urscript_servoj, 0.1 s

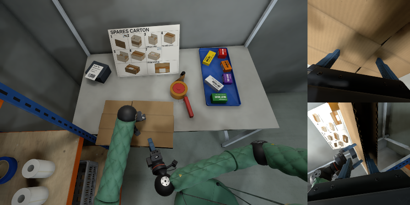R joints 18 11 -73 106 -53 -90 -3, 578 132 51, 94 -19 -29, -25 20 -95, 41. L joints 29 29 -43 102 36 -91 24, 745 143 27, 20 -8 -98, 34 94 -1, 109. Torso joints 814. Base. Camera 414 157 845, 40 -19 -90, -52 -85 -6
servoj([0.3076, 0.1873, -1.2674, 1.8555, -0.9223, -1.5767, -0.0477]) # right
rq_move(161) # right
servoj([0.4981, 0.5090, -0.7424, 1.7795, 0.6275, -1.5828, 0.4155]) # left
rq_move(1) # left
set_torso([0.814])
set_base([0.000, 0.000, 0.0000])

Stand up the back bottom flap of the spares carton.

servoj([0.3007, 0.2065, -1.2585, 1.8742, -0.9129, -1.5701, -0.0468]) # right
rq_move(162) # right
servoj([0.4909, 0.5094, -0.7386, 1.7670, 0.6413, -1.5683, 0.4043]) # left
rq_move(0) # left
set_base([0.000, 0.000, 0.0002])
